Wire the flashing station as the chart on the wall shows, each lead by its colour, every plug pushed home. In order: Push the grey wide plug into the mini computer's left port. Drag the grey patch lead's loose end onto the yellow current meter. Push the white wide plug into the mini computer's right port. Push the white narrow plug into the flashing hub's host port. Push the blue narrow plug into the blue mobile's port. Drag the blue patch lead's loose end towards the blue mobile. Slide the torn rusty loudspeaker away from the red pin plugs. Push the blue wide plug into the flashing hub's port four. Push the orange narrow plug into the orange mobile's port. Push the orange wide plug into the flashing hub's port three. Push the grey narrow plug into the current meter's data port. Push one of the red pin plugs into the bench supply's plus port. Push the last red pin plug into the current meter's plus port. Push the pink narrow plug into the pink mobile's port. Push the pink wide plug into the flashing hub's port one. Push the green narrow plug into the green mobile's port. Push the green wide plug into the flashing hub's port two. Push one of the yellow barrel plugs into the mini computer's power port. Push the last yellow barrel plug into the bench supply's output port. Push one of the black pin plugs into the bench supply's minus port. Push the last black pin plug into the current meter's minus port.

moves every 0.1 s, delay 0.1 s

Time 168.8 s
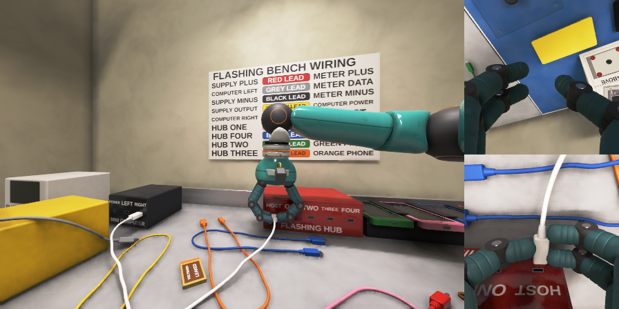C500 R525538343497600501401497510008t500487629i512512630m488511630e597491320 L377488240484598513437500422024t500521646i512480647m488480647e388445158 E475500

hold
hold
R501501501
R502502502
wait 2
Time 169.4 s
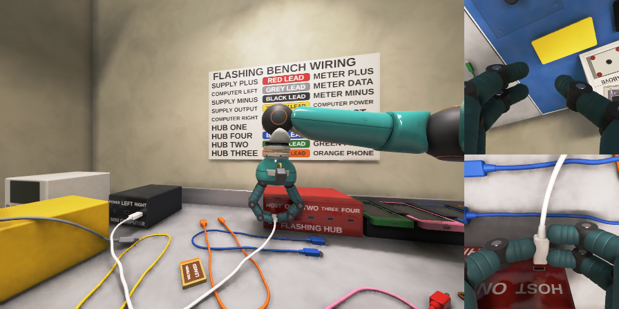C500 R525538344497600501401497510008t500487629i512512630m488511630e597491320 L377488240484598513437500422024t500521646i512480647m488480647e388445158 E475500

hold
R500500501
R500500502
R500500503
R500500504
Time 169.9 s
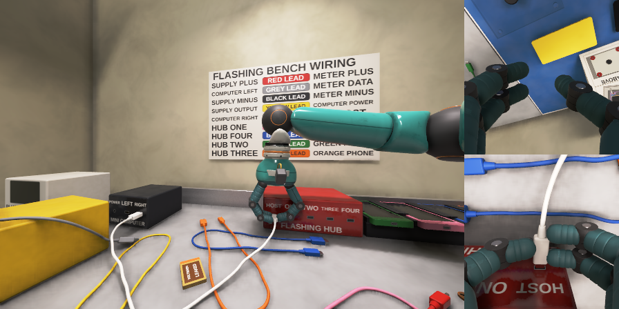C500 R525538344497600501401497510008t500487629i512512630m488511630e597491320 L377488240484598513437500422024t500521646i512480647m488480647e388445158 E475500

R501499505
R501499505
R501500506
R501501507
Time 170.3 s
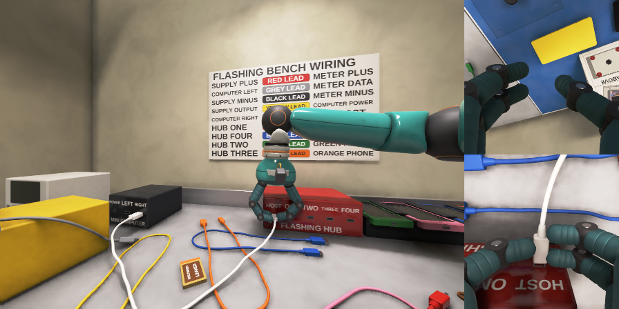C500 R526538345497600501401497510008t500486629i512512630m488511630e597491320 L377488240484598513437500422024t500521646i512480647m488480647e388445159 E475500

hold
hold
hold
hold
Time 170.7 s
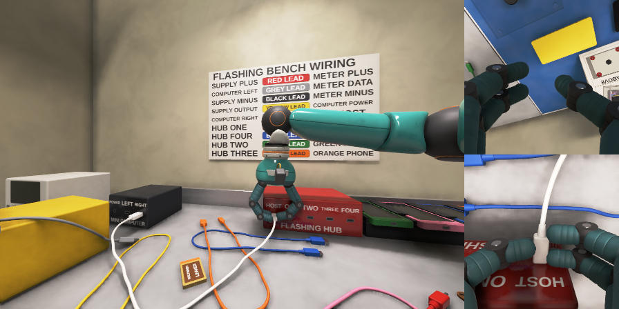C500 R526538346497600501401497510008t500486629i512512630m488511630e597491320 L377488240484598513437500422024t500521646i512480647m488480647e388445159 E475500

R501500505
R501500507
hold
hold
R500500503
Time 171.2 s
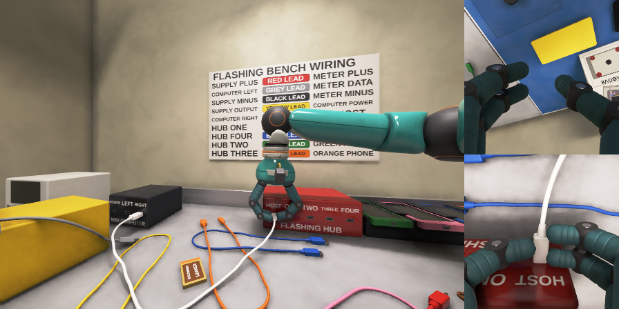C500 R526538347497600501401497510008t500486629i512512630m488511630e597491320 L377488240484598513437500422024t500521646i512480647m488480647e388445159 E475500

R500501501
R500501499
R499501498
hold
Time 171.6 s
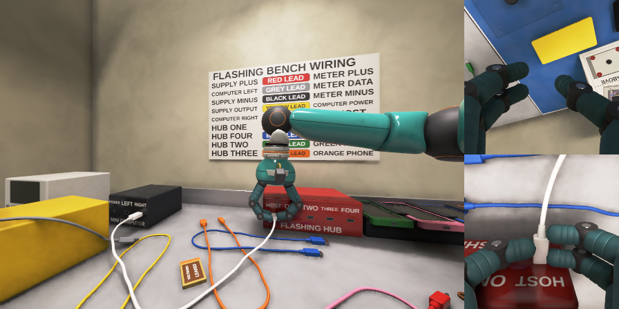C500 R526538346497600501401497510008t500487629i512512630m488511630e597491320 L377488240484598513437500422024t500521646i512480647m488480647e388445159 E475500

hold
hold
R500500499t500503499i500496498m500498499
Rt500501500i500499500m500499500
R500500500t500498500i500502500m500501500
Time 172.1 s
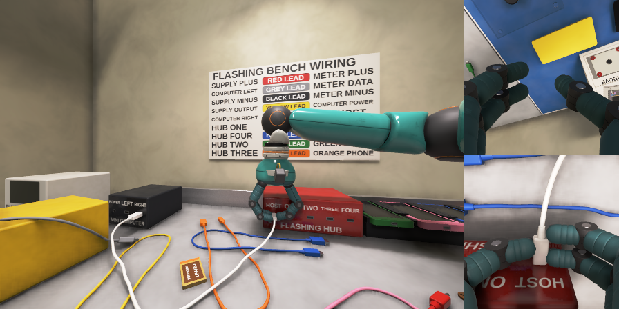C500 R526538346497600501401497510008t500486629i512512630m488511630e597491320 L377488240484598513437500422024t500521646i512480647m488480647e388445158 E475500

Rt500497500i500503500m500503500
Rt500496500i500504500m500504500
Rt500495500i500505500m500506500
Rt500497500
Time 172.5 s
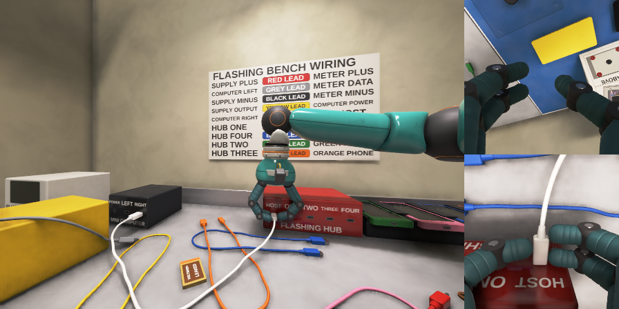C500 R526538346497600501401497510013t500483629i512514630m488513630e597491320 L377488240484598513437500422024t500521646i512480647m488480647e388445158 E475500

hold
hold
R500497500
R500493499
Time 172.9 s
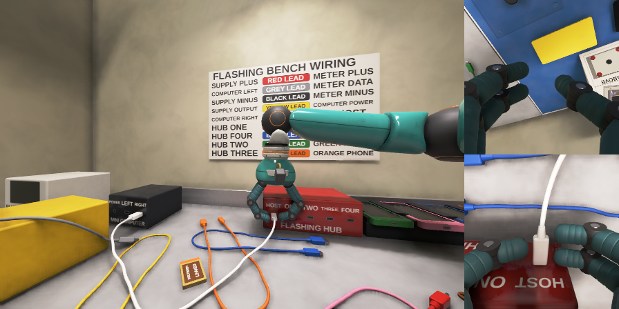C500 R526538346497600501401497510021t500480629i512518630m488518630e597491320 L377488240484598513437500422024t500521646i512480647m488480647e388445158 E475500

R500488498500501500500
R501485496500503500500
R502485493499508499500
R503487490499513499500
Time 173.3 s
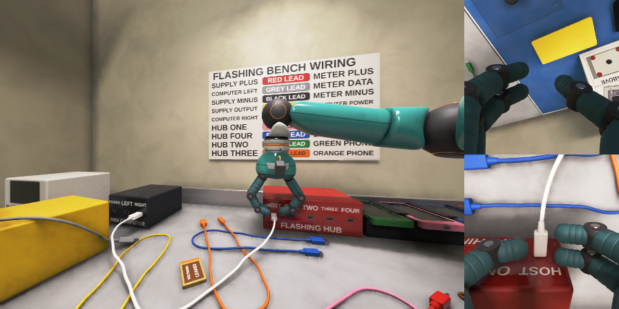C500 R526534345497600501401497512021t500480629i512518630m488518630e597489320 L377488240484598513437500422024t500521646i512480647m488480647e388445158 E475500

R502488488499516498500
R502489488499517498500e502488501
R503493489499518499500e506483499
R506499491500518500500e508488497
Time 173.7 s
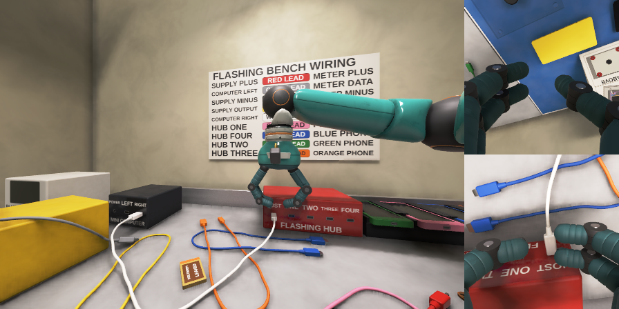C500 R527528339500600500407500537021t500480629i512518630m488518630e598483320 L377488240484598513437500422024t500521646i512480647m488480647e388445159 E475500

R506501492500518500500e508495496
R505502493499518500500
R505501494500518500500
R506504493500519500500
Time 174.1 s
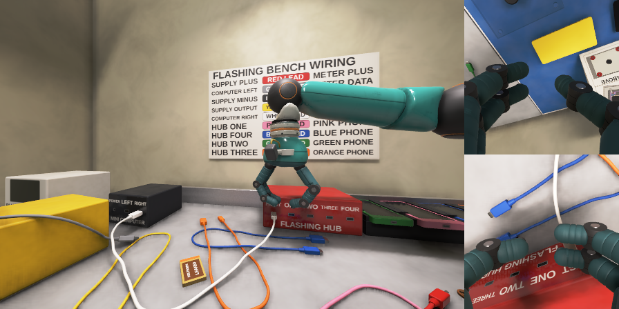C500 R529527336500600500419500559021t500480629i512518630m488518630e601481319 L377487240484598513437500422024t500521646i512480647m488480647e388444159 E475500

R506503493500519500500
R506503494500518500500
R506503493500518500500
R506503493500518500500
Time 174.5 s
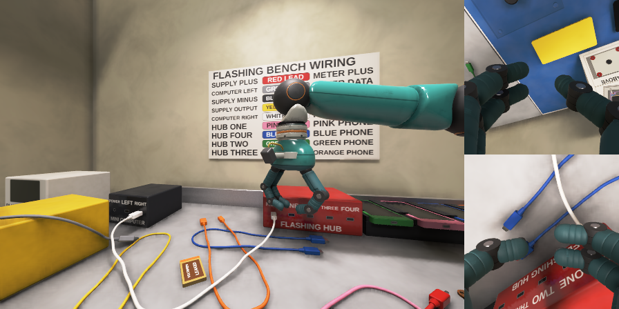C500 R532529333500600501442500581021t500480629i512518630m488518630e605480317 L377488240484598513437500422024t500521646i512480647m488480647e388445159 E475500

R507503493500518500500
R507503494500518500500
R506503493500518501500
R506505493499518501500
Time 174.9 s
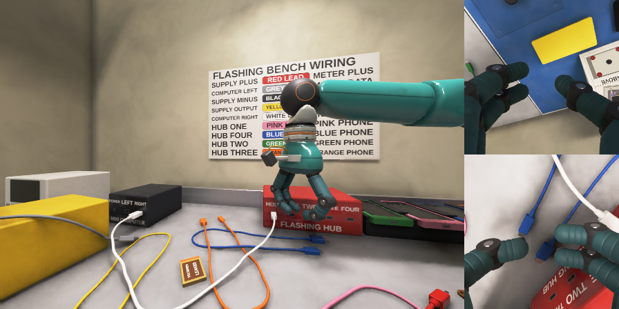C500 R534530330500600501463499593021t500480629i512518630m488518630e607479315 L377488240484598513437500422024t500521646i512480647m488480647e388445159 E475500

R505511494499518500500
R503517495500518500500
R501520497500514500500
R501518499500510500500
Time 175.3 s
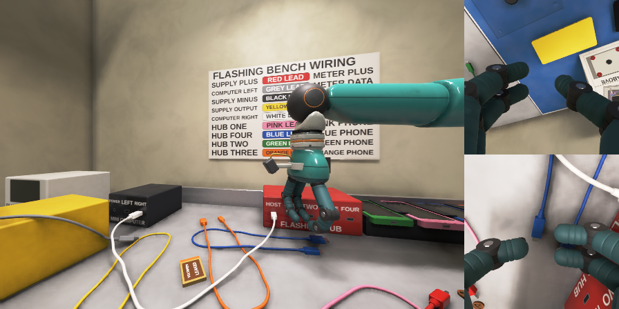C500 R536536328499600500493500600021t500480629i512518630m488518630e610480313 L377488240484598513437500422024t500521646i512480647m488480647e388445159 E475500

R501511500
hold
R499500500500500500500
hold
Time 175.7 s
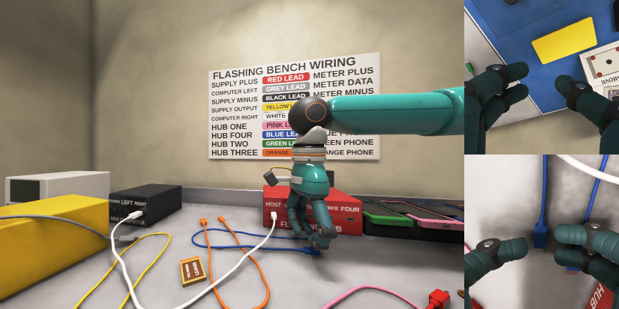C500 R537540327500600500499500600021t500480629i512518630m488518630e610481312 L377488240484598513437500422024t500521646i512480647m488480647e388445159 E475500

R500500500
R501504500
R502508500500501500500
R501511500
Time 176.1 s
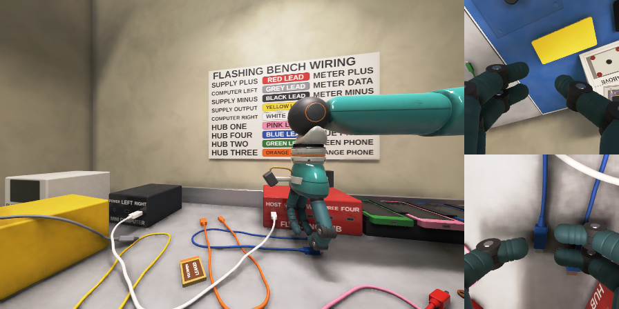C500 R537540328500600500499500600021t500480629i512518630m488518630e610481312 L377488240484598513437500422024t500521646i512480647m488480647e388445159 E475500

R500511500
R499507498
R499503495
R499501493
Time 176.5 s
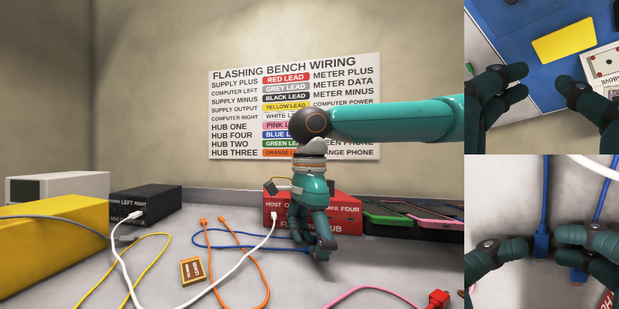C500 R537544327500600500500500600021t500480629i512518630m488518630e610483312 L377488240484598513437500422024t500521646i512480647m488480647e388445159 E475500

R499500493
R499500494
R500500495
R500501497
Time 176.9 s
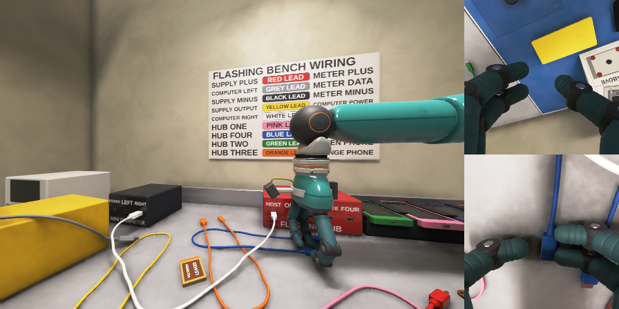C500 R536545324500600500500500600021t500480629i512518630m488518630e610484312 L377488240484598513437500422024t500521646i512480647m488480647e388445159 E475500

R500503500
R500504502
R500503503
hold
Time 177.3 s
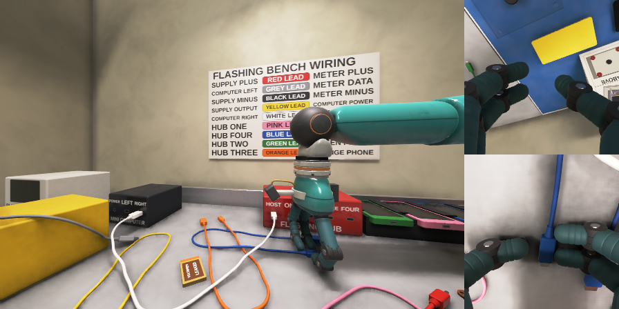C500 R536546324500600500500500600021t500480629i512518630m488518630e610484312 L377488240484598513437500422024t500521646i512480647m488480647e388445159 E475500

hold
hold
R500501500t500506500i500495500m500495500
R501501500
Ri500495500
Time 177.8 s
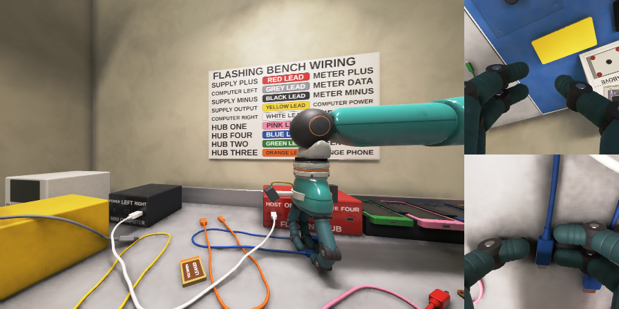C500 R536546324500600500500500600016t500483629i512516630m488516630e610484312 L377488240484598513437500422024t500521646i512480647m488480647e388445159 E475500

Rt500503500i500495500m500495500
Rt500502500i500495500m500495500
Rt500498500i500495500
R500501499t500500499i500499499m500500499
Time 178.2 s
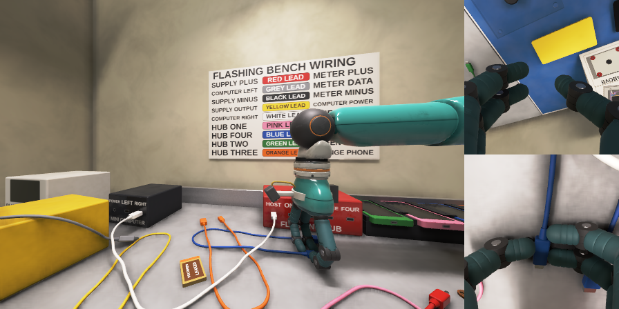C500 R537546324500600500500500600008t500486629i512512631m488512631e610484312 L377488240484598513437500422024t500521646i512480647m488480647e388445159 E475500

Rt500504497i500498498m500498498
Rt500508496i500497497m500497497
Rm500496498
Rt500507497i500494498m500494498
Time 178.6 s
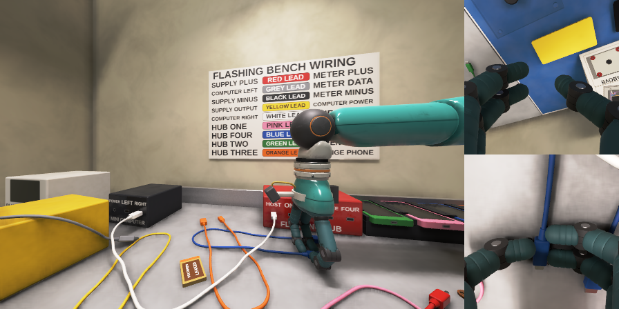C500 R537546324500600500500500600007t500487628i512511630m488511630e610484312 L377488240484598513437500422024t500521646i512480647m488480647e388445159 E475500

R500497500
R500494500
R500492500
R501492500t500507496i500494497m500493497
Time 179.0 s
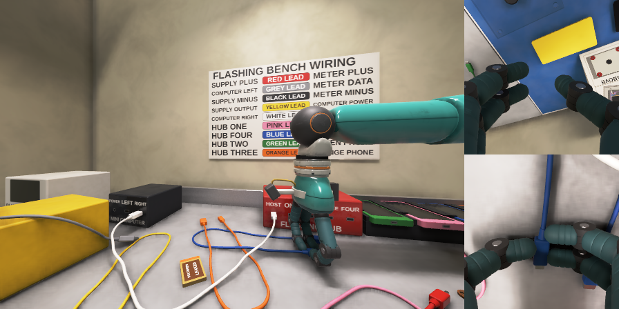C500 R537545324500600500500500600007t500487629i512510630m488511630e610484312 L377488240484598513437500422024t500521646i512480647m488480647e388445159 E475500

R502491500
R503491499
R502495499
R501498500
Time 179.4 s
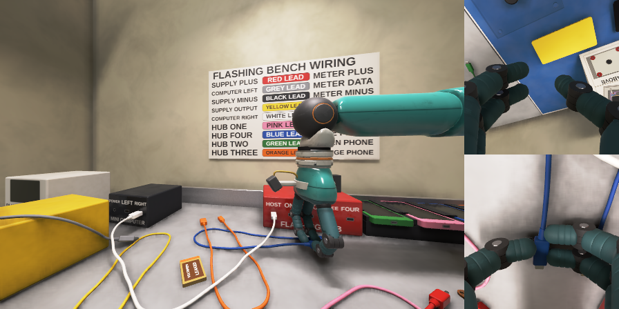C500 R538541324500600500500500600006t500487629i512510630m488511630e611481311 L377488240484598513437500422024t500521646i512480647m488480647e388445159 E475500

hold
hold
R503499500
R508497501500499500500
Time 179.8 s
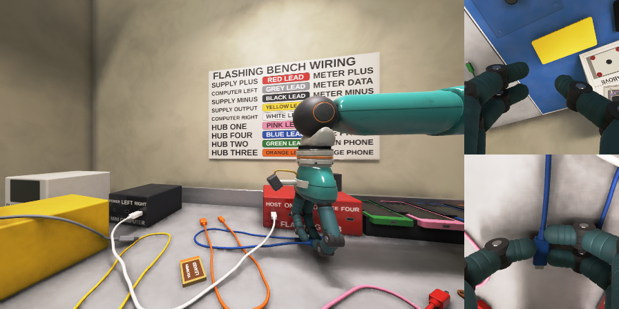C500 R538541324500600500500500600006t500487629i512510630m488511630e611481311 L377488240484598513437500422024t500521646i512480647m488480647e388445159 E475500

R514495501500498500500
R520494501500497500500
R523493501500497500500
R525493501500497500500
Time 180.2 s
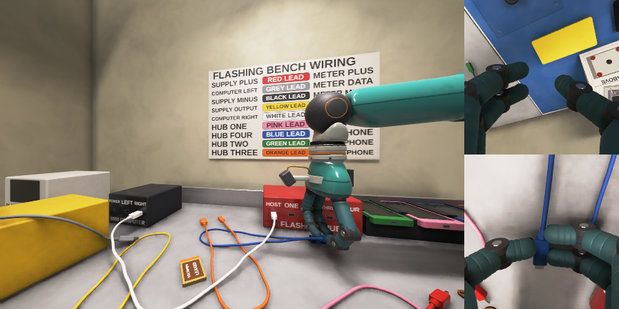C500 R545539324500600500497499600006t500487629i512510630m488511630e616474307 L377488240484598513437500422024t500521646i512480647m488480647e388445159 E475500

R526495501500497500500
R526496501500497500500
R525496500500497500500
R525497500499498500500
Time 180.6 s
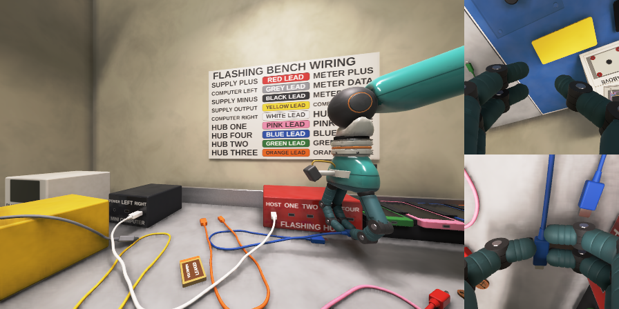C500 R556536325500600501492499600006t500487629i512510630m488511630e621457297 L377488240484598513437500422024t500521646i512480647m488480647e388445159 E475500

R526498499499498500500
R527498499500498500500
R527498498500498500500
R527498498500498500500
